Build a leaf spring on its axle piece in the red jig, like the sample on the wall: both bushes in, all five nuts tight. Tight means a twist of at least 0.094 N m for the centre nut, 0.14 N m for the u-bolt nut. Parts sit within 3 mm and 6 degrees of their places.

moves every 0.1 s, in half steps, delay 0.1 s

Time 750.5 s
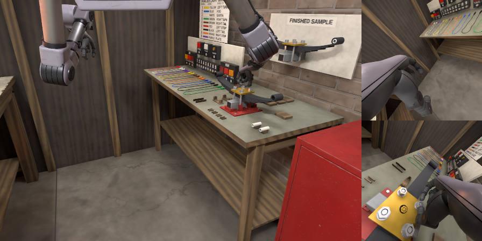C525 R586597568500600500453500588005t516532608i522559610m505544574r489540566l473538560e572533474 L389555554500600500500500400038t515490615i524418617m505457574r489460566l473462559e394551463

Rt500498500i500499500
Rt501504499i500497498m500500499r500500499l500500499
Rm500500498r500500498l500500498
Rt500506499i499496498m500500497r500500497
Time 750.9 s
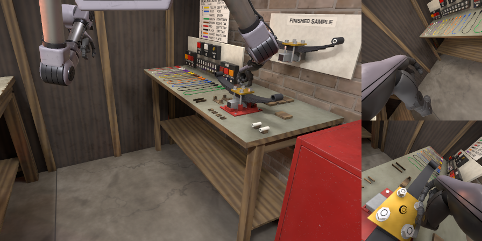C525 R586597569500600500453500588005t516531608i522558609m505544574r489540566l473538559e572533474 L389555555500600500500500400038t515490615i524418617m505457574r489460566l473462559e394551463

Rt500505499l500500498
Ri499495497m500500498r500500498
Rt500506498i499493497m500500498l500500498
Rt500507497r500501499
Ri499492496r500501499
Rt501508497m500500499r500501499
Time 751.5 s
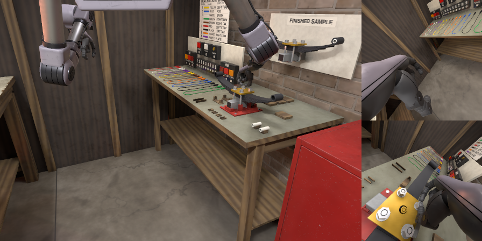C525 R586597569500600500453500588004t515532608i522558610m505544569r489541561l473539555e572533474 L389555555500600500500500400038t515490615i524418617m505457574r489460566l473462559e394551463

Rt501509496i499491495r500500499l500501499
hold
Rt501510496i499490494m500500499r500500499
hold
Rt502511495i499488493m500500498r500500498l500500499
hold
Rt502513494i499487492
hold
R500502500500502500500
R502502501500512500500t502515493i499485491m500501499r500501499l500500499
R502504501500526500500
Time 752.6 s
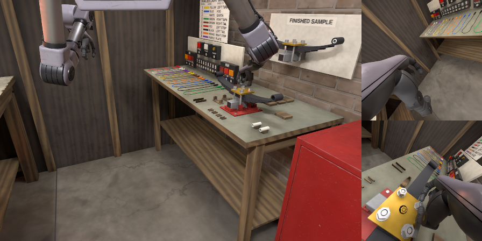C525 R586597569500600500454500589004t515532608i522558610m505544567r488541559l473539554e572533473 L389555555500600500500500400038t515490615i524418617m505457574r489460566l473462559e394551463

R503504499500534500500t503516492i499484490m500500498l500501499
R504504500500534500500
R504504500500534500500t505518491i499483489r500500499l500501499
R504504500500534500500
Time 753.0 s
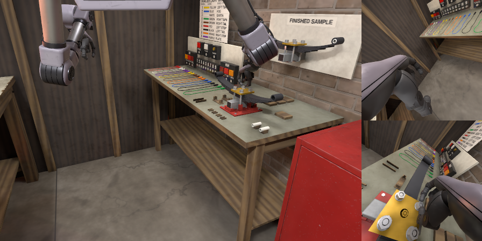C525 R586597568500600499475501597005t513532608i522558610m505544565r488542558l472540553e570535469 L389555554500600500500500400038t515490615i524418617m505457574r489460566l473462559e394551463

R504504500501528498500
R503504499501518498500t508520490i499482487m500501499r500501499l500500499
R504504500500514500500
R506504499500514500500t509521489i498481486m500501498
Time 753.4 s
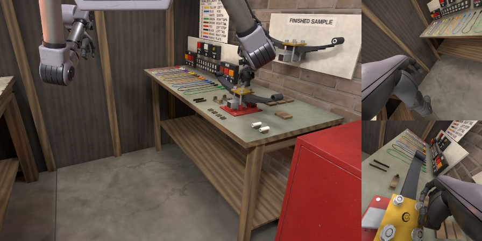C525 R586597568500600500490500599004t511532608i522558610m505544565r488542557l472540552e569537467 L389555554500600500500500400038t515490615i524418617m505457574r489460566l473462559e394551463

R500500500500498500500
hold
hold
hold
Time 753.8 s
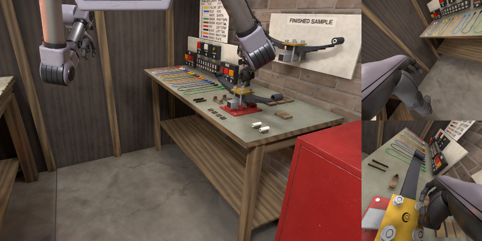C525 R586597568500600499490501600005t511532608i522558610m505545563r488543557l472540552e568537467 L389555555500600500500500400038t515490615i524418617m505457574r489460566l473462559e394551463

hold
Rt508516492i499484490r500500499
Rt503506498i500494497
Rt500499500i500501500r500500501
Rr500500501
Rt500498500i500502500
hold
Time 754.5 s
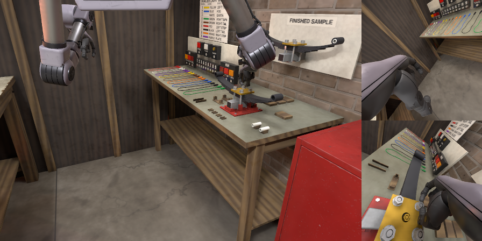C525 R586597568500600499491501600007t511531608i522559610m505545563r488543557l472540552e568537467 L389555554500600500500500400038t515490615i524418617m505457574r489460566l473462559e394551463

Rt502496500i501505500m500499505r500498503l500499503
Rt503496500i501506500m500498507r500498506l500499504
Rt503498500m500498507r500498507l500499505
Rt502500500m500500506r500499505l500499504
Rm500500504r500499503l500499504
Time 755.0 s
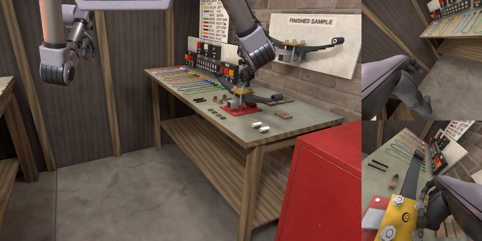C525 R586597568500600499491501600012t514527608i523565610m505543570r489541563l473539556e568537467 L389555554500600500500500400038t515490615i524418617m505457574r489460566l473462559e394551463

Rt501500500m500501503
Rm500500502r500500501
hold
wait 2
R495476497500494500500
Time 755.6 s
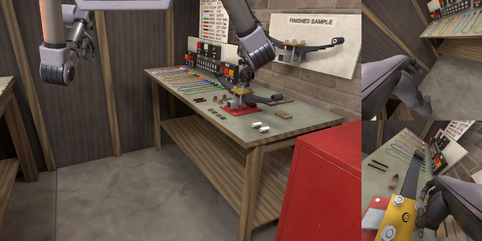C525 R586597568500600499491500600012t515527608i523565610m505543574r489540566l473538559e568537467 L389555554500600500500500400038t515490615i524418617m505457574r489460566l473462559e394551463

R484456492500482500500
R454452483501458498500
R429472474500440500500
R439502481502450501500
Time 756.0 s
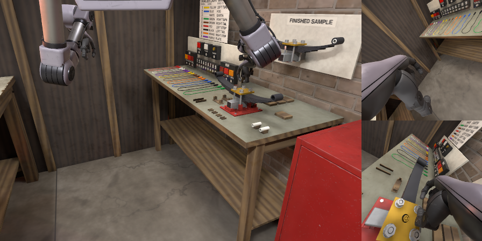C525 R580589566501600500472500596012t515527608i523565610m505543574r489540566l473538559e573534464 L389555555500600500500500400038t515490615i524418617m505457574r489460566l473462559e394551463

R469524490501472503500
R487524494499490502500
R496512495
R499504497500498500500
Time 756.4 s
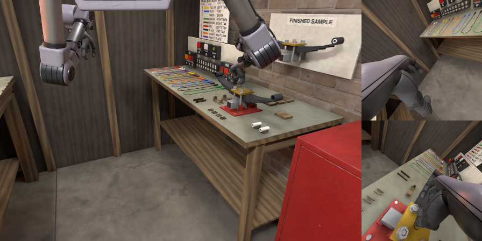C525 R573592564500600500454500589012t515527608i523565610m505543574r489540566l473538559e571536464 L389555554500600500500500400038t515490615i524418617m505457574r489460566l473462559e394551463

hold
hold
R498500499
hold
hold
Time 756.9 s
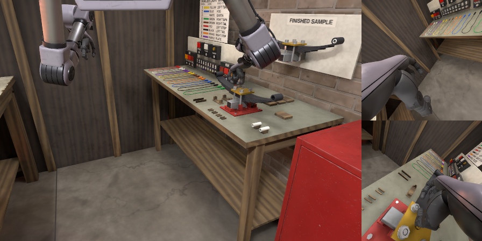C525 R573593563500600501454500589012t515527608i523565610m505543574r489540566l473538559e571536464 L389555554500600500500500400038t515490615i524418617m505457574r489460566l473462559e394551463

hold
hold
R501504498499478502500
R501510498499458502500
R502516501500462500500
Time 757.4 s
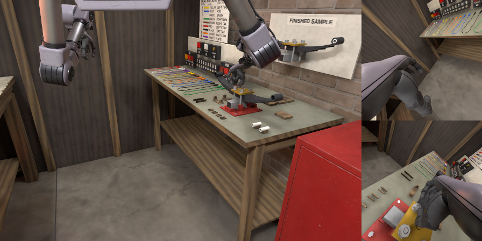C525 R573594563500600500441500581012t515527608i523565610m505543574r489540566l473538559e572535467 L389555554500600500500500400038t515490615i524418617m505457574r489460566l473462559e394551463

R501522498500478500500t501502500i500498499
R499518497t500505500i499494499
hold
Ri500495500
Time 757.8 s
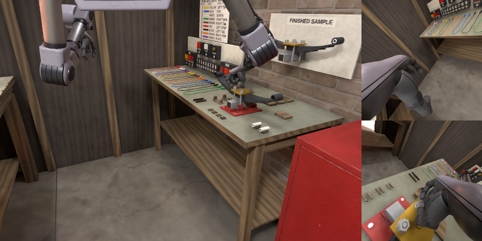C525 R573597563500600500434500575006t515531608i522561609m505543574r489540566l473538559e571535470 L389555554500600500500500400038t515490615i524418617m505457574r489460566l473462559e394551463

Rt500499500i499496500
Rt500497500i499496500
Rt501501499i500498499
Rt501503499i500497498m500500498r500500499l500500499
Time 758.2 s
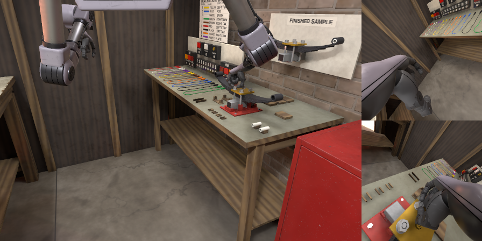C525 R573597563500600500434500575005t516530608i522558609m505543574r489540566l473538559e571535470 L389555555500600500500500400038t515490615i524418617m505457574r489460566l473462559e394551463

Rt501506499i500496498r500500498l500500498
Rm500500497
Rt500504499r500500498
Rl500500499
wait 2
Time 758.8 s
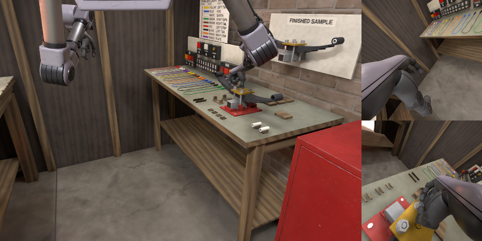C525 R573597563500600500434500575004t516532608i522558610m505543569r489541562l473538556e571535470 L389555555500600500500500400038t515490615i524418617m505457574r489460566l473462559e394551463

Ri499495497
Rt501505498i500494497m500500499r500501499
hold
Rt501506498i500493497m500500498l500500499
Rt501507497i500492496r500500499
hold
Rt501508497i499491495r500500499l500501499
R500502500500508500500t501510496i499490494m500500499r500500499
R501502498500522500500
R501502498500532500500t501511496i499489494r500500499l500500499
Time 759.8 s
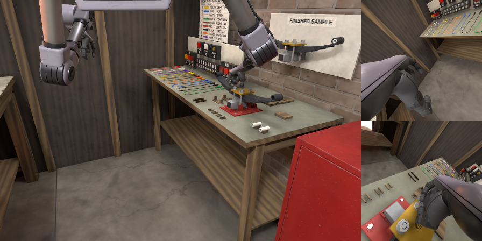C525 R573597563500600500439500579004t515532608i522558610m505543568r489541561l473539555e571535468 L389555555500600500500500400038t515490615i524418617m505457574r489460566l473462559e394551463

R501502498500534500500
R501502498500534500500t502512495i499487493m500501499r500501499l500500499
R501502498500534500500
R501504498500536500500t502513494i499486492m500501498r500500499
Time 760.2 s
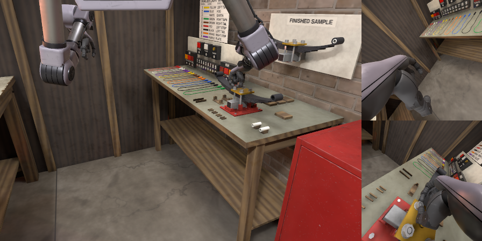C525 R573596563500600500457500590004t515532608i522558610m505544568r488541560l473539554e570537464 L389555555500600500500500400038t515490615i524418617m505457574r489460566l473462559e394551463

R501504498500534500500t502514493i499486491r500500499l500500499
R501504498500534500500
R501504498500534500500t503516492i499485490m500500499l500501499
R499504497500534500500
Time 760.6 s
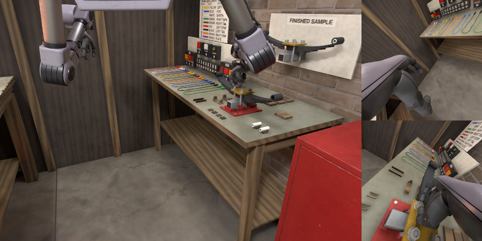C525 R573596563499600500483500599005t515532608i522558610m505545566r488542559l473539553e565540460 L389555555500600500500500400038t515490615i524418617m505457574r489460566l473462559e394551463

R501504498500534500500t503517492i499484489m500500499r500501499
R499504497500534500500
R499504497500536500500t503518491i499482488m500500499l500500499
R499502497500536500500
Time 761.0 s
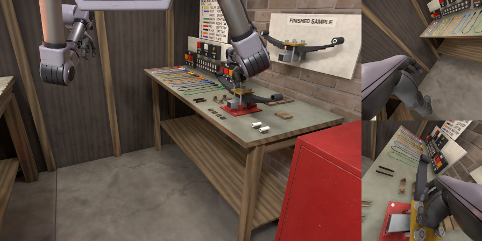C525 R574596563499600500508500600005t515532608i522558610m505545565r488543558l472540553e560543458 L389555555500600500500500400038t515490615i524418617m505457574r489460566l473462559e394551463

R499502497500534500500t504519490i499481487m500500499r500500499
R499502497500534500500
R499504497500534500500t504520489i499480486m500500499r500500498l500501499
R499504497498534499500
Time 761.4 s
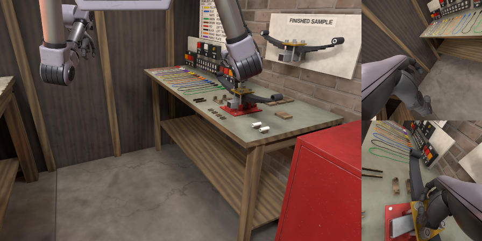C525 R574596562499600501532500595004t515532608i522558610m505545564r488543557l472540552e554545458 L389555555500600500500500400038t515490615i524418617m505457574r489460566l473462559e394551463

R499504497498534499500
R499504497500534500500
R500504496500534500500
R499504494500534500500
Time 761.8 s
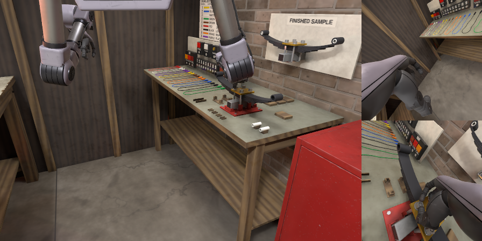C525 R574596562499600501551500586004t515532608i522558610m505545563r488543556l472541551e550547459 L389555555500600500500500400038t515490615i524418617m505457574r489460566l473462559e394551463

R499504494498536499500
R499504494498536499500
R499504494498536499500
R499504494500534500500
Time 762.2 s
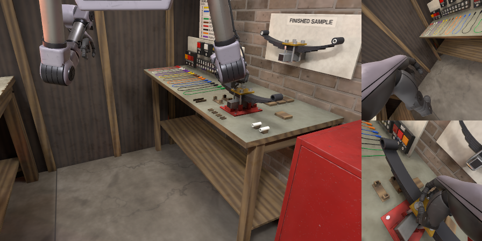C525 R574596562500600501570500571004t515532608i522558610m505545563r488543556l472541551e544549462 L389555555500600500500500400038t515490615i524418617m505457574r489460566l473462559e394551463

R499504494500534500500
R499504494500534500500
R500504496498534499500
R500504496497526501500
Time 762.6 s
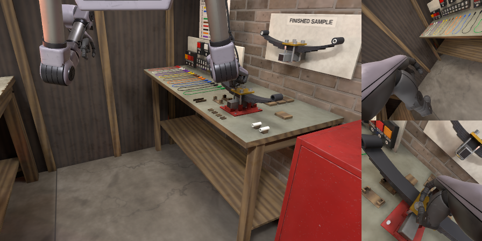C525 R574596562500600501585499552004t515532608i522558610m505545563r488543556l472541551e539550466 L389555555500600500500500400038t515490615i524418617m505457574r489460566l473462559e394551463

hold
hold
R501500498500500500500
hold
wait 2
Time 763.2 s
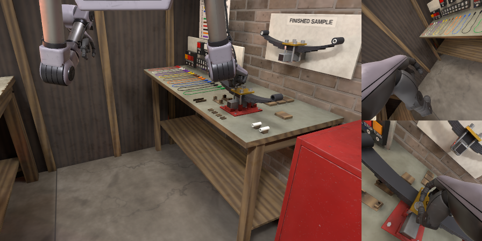C525 R574596562500600501589500545004t514532609i522558610m505545563r488543556l472541551e537550469 L389555554500600500500500400038t515490615i524418617m505457574r489460566l473462559e394551463

hold
R500500500
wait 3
Rt503513494i499487492
Rt501502499i500498499
Rt500499500i500501500
hold
Rt500498500i500502500
Rt500497500i500503500m500500502r500499502l500499501
Rt501495500i501506500m500499505r500498505l500498504
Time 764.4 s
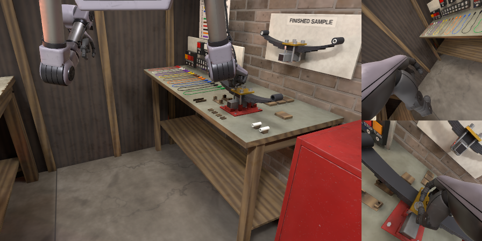C525 R574596562500600501589500545006t514531609i522559610m505545563r488543556l472541551e537550469 L389555554500600500500500400038t515490615i524418617m505457574r489460566l473462559e394551463

Rt501497500i501506500m500499507r500499505l500499504
Rm500499507r500499506l500499505
Rm500500505r500499505l500499504
Rt500501500m500500504r500499504l500499504
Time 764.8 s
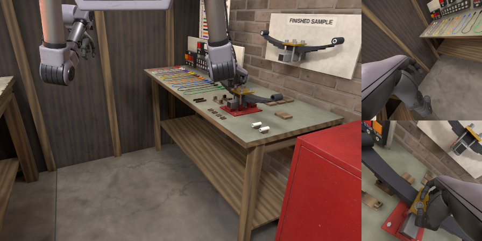C525 R574596562500600501589500545012t515527609i523565610m505543570r489541561l473539555e537550469 L389555554500600500500500400038t515490615i524418617m505457574r489460566l473462559e394551463

Rr500500503
hold
Rr500500501
hold
R500500500500490500500
